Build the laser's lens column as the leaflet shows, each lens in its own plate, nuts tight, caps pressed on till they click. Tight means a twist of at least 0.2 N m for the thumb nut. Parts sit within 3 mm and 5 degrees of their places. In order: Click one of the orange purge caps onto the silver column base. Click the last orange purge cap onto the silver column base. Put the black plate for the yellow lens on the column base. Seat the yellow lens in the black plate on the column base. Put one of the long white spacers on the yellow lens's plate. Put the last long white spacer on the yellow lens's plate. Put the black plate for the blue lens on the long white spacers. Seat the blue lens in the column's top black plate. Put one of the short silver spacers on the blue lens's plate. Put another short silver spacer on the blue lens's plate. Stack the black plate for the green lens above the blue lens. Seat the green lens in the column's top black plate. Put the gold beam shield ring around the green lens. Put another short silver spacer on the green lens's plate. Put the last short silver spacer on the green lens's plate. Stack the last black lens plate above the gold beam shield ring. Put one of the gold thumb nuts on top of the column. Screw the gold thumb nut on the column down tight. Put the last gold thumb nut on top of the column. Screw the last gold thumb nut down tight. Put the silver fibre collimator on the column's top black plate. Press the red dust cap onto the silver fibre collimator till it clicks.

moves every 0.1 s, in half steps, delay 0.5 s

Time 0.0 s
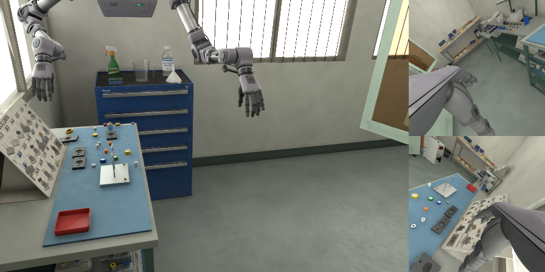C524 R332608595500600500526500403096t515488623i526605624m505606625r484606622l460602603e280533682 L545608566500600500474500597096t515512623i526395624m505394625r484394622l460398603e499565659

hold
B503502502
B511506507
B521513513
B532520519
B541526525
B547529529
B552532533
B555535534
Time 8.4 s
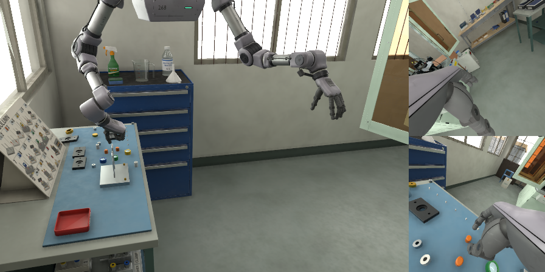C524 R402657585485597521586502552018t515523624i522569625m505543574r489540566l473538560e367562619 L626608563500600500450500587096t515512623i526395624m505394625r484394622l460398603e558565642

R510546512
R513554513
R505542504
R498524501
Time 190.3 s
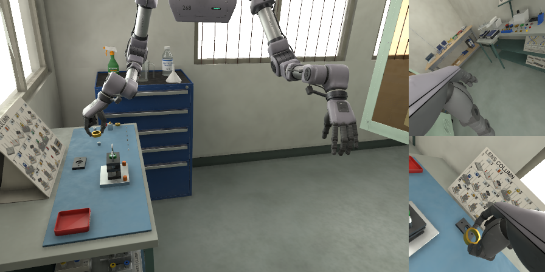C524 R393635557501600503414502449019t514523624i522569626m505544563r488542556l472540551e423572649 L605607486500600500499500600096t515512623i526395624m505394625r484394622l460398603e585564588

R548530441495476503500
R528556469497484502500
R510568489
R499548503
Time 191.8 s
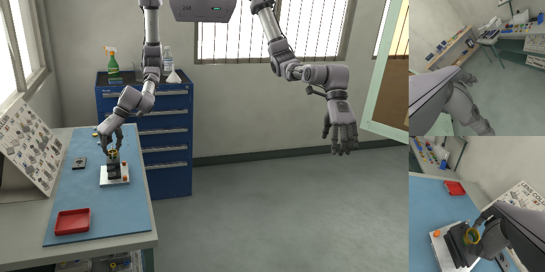C524 R413643532498600497431497428019t514523624i522569626m505544563r488542556l472540551e442578630 L605607486500600500499500600096t515512623i526395624m505394625r484394622l460398603e585564588

R500510500
R500508500
R500506500
hold
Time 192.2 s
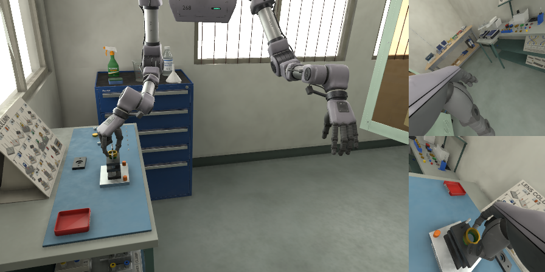C524 R413644532499600495431496428019t514523624i522569626m505544563r488542556l472540551e442578630 L605607486500600500499500600096t515512623i526395624m505394625r484394622l460398603e585564588

hold
R500500500
hold
Rt502507499i499493498
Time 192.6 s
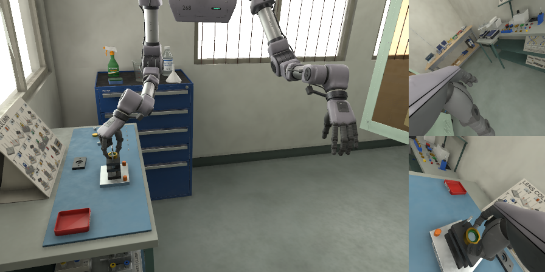C524 R413646532499600495431496428019t514523624i522569626m505544563r488542556l472540551e442578630 L605607486500600500499500600096t515512623i526395624m505394625r484394622l460398603e585564588

Rt501500500i500499500
Rt500499500i500501500
hold
Rt500499500i500501500
Ri500501500
Rt500495500i501505500m500500501r500500501
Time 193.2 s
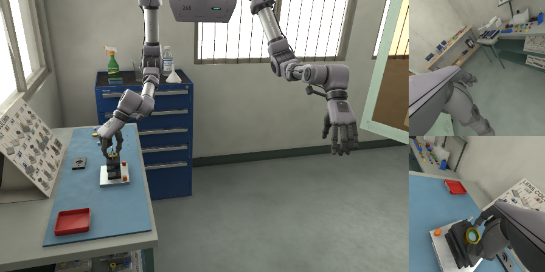C524 R413646532499600495431496428020t515522624i523570626m505544563r488542556l472540551e442578630 L605607486500600500499500600096t515512623i526395624m505394625r484394622l460398603e585564588

Rm500499505r500499505l500499504
Rt500497500m500500506
Rm500500506r500499505l500499505
R500478500t501500500m500500506r500499505l500499504
R500440500r500499505l500499504
R498424504502492499500m500500503
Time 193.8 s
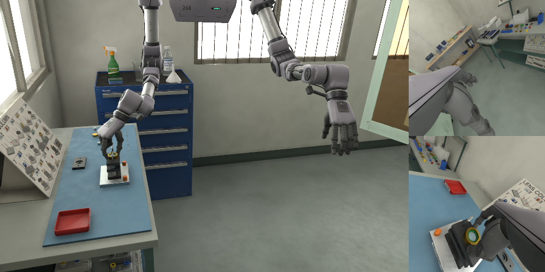C524 R413646532499600495431496428027t514517624i523575626m505544566r488541558l473539553e442578630 L605607486500600500499500600096t515512623i526395624m505394625r484394622l460398603e585564588

R493434511501476497500r500500502
R485460526502464496500m500500501
R477486543502462496500
R472504553500460496500
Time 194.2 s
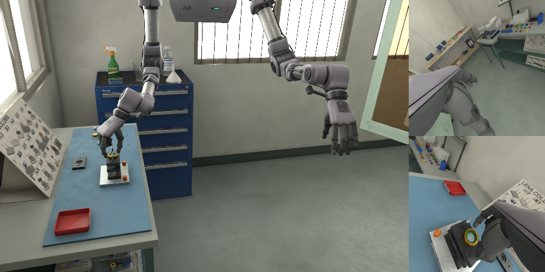C524 R413638532499600495431496428028t515517624i523576626m505544573r489540565l473538559e442578631 L605607486500600500499500600096t515512623i526395624m505394625r484394622l460398603e585564588

R469512560500460496500
R468514562501462494500
R468516562501462494500
R467518563501460494500
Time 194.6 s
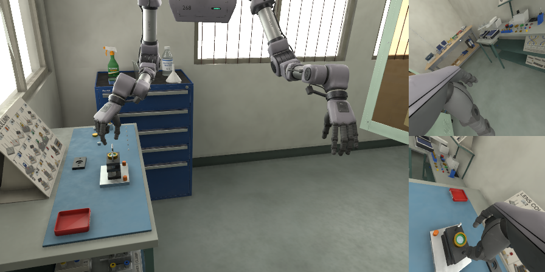C524 R411631537501600497448498415028t515517624i523576626m505544574r489540566l473538559e433576640 L605607486500600500499500600096t515512623i526395624m505394625r484394622l460398603e585564588

R467516561500462496500
R467516561500462496500
R468516562501462494500
R467516563502460496500
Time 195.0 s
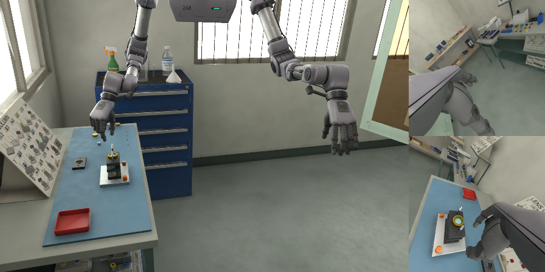C524 R405634550505600498474499403028t515517624i523576626m505544574r489540566l473538559e414568653 L605607486500600500499500600096t515512623i526395624m505394625r484394622l460398603e585564588

R467516563501460494500
R467516561501462494500
R467516561501462494500
R468516562502462496500
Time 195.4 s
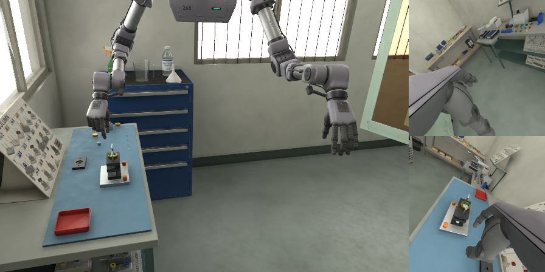C524 R398637563509600500502500400028t515517624i523576626m505544574r489540566l473538559e396555660 L605607486500600500499500600096t515512623i526395624m505394625r484394622l460398603e585564588

R467516561502462496500
R467516561502460496500
R470514557502460496500
R473512555504460495500
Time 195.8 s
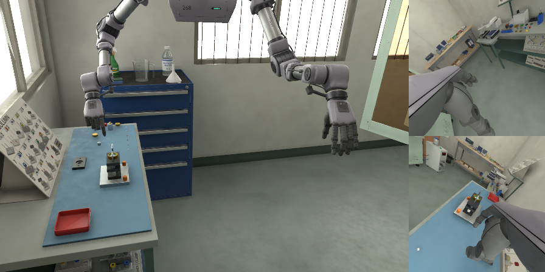C524 R391641576511599504531500405028t515517624i523576626m505544574r489540566l473538559e380540659 L605607486500600500499500600096t515512623i526395624m505394625r484394622l460398603e585564588

R474512556505460497500
R474514556506460499500
R474516556506460499500
R473516555504462500500
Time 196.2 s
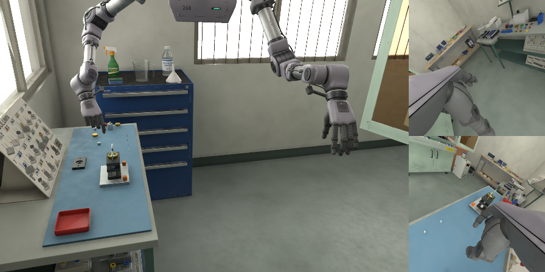C524 R384645591511599508559500419028t515517624i523576626m505544574r489540566l473538559e371532652 L605607486500600500499500600096t515512623i526395624m505394625r484394622l460398603e585564588

R474514556504462500500
R474514556506460499500
R473514555507460500500
R473516555506462501500
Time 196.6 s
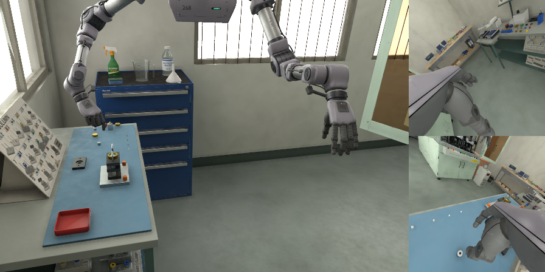C524 R378648603508599514580502440028t515517624i523576626m505544574r489540566l473538559e371533650 L605607486500600500499500600096t515512623i526395624m505394625r484394622l460398603e585564588

R474516556504462500500
R474514556504462500500
R474514556506460501500
R474514556506460501500
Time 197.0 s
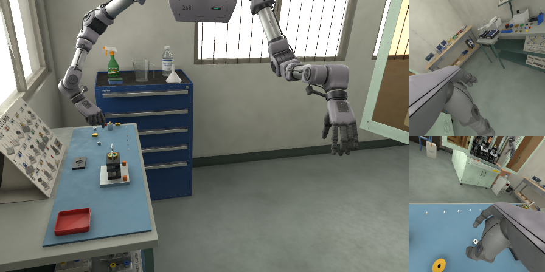C524 R372651615504598519594503465028t515517624i523576626m505544574r489540566l473538559e373537649 L605607486500600500499500600096t515512623i526395624m505394625r484394622l460398603e585564588

R474516556506460501500
R473514555506462501500
R474516556506462501500
R475514554504464500500
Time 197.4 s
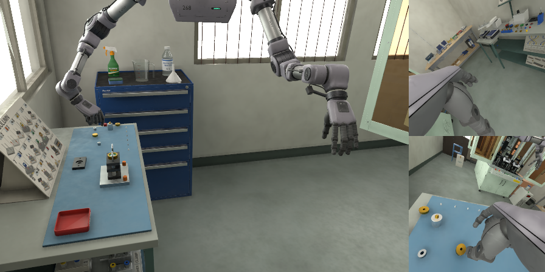C524 R366654627498598522600504493028t515517624i523576626m505544574r489540566l473538559e376542648 L605607486500600500499500600096t515512623i526395624m505394625r484394622l460398603e585564588

R477514550504464500500
R481510538504474502500
R492506517501488502500
hold
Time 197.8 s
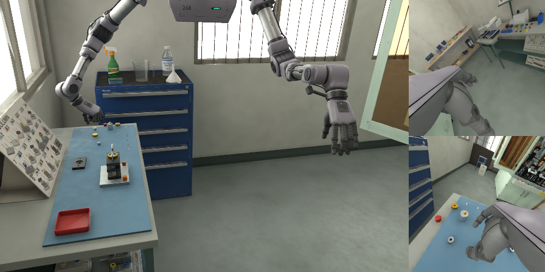C524 R361656637492597523598504518028t515517624i523576626m505544574r489540566l473538559e380546648 L605607486500600500499500600096t515512623i526395624m505394625r484394622l460398603e585564588

hold
R502500499
hold
hold
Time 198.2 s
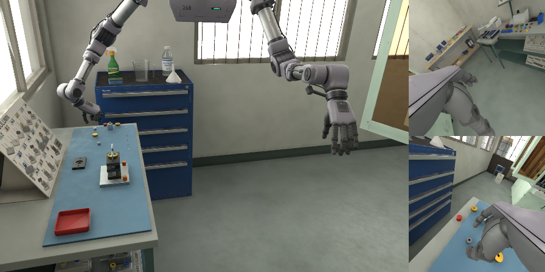C524 R357659645488597523593503535028t515517624i523576626m505544574r489540566l473538559e383549648 L605607486500600500499500600096t515512623i526395624m505394625r484394622l460398603e585564588

hold
R504520502t500504500i500496500
R507540503t500505500i500494500
R510548501t500505500
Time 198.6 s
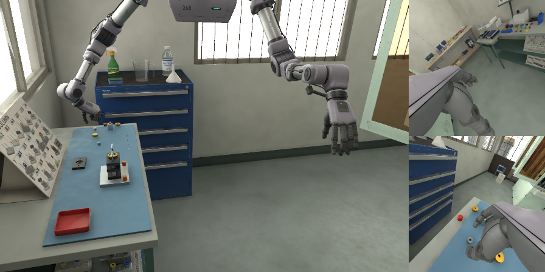C524 R357659645488597523593503536028t515517624i523576626m505544574r489540566l473538559e383549648 L605607486500600500499500600096t515512623i526395624m505394625r484394622l460398603e585564588

R507544500t500504500i500496500
R504528500i500496499
Rt500508499i499491498m500500498r500500498l500500498
Rt500501500i500499500m500500501r500500501l500499500
Ri500502501m500500501r500500501l500500501
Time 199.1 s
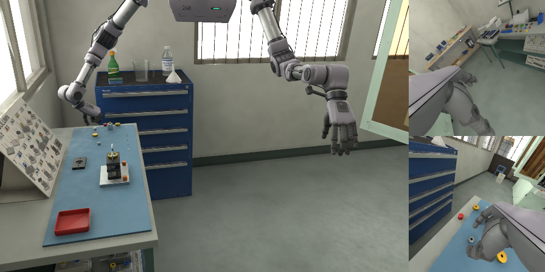C524 R358664646488597523594503535022t515521624i523572626m505544574r489540566l473538559e388556642 L606607486500600500499500600096t515512623i526395624m505394625r484394622l460398603e585564588

Rt500499500i500502501m500500501r500500501l500500501
Rt500504500i500496500
hold
Rt500504500i500495500
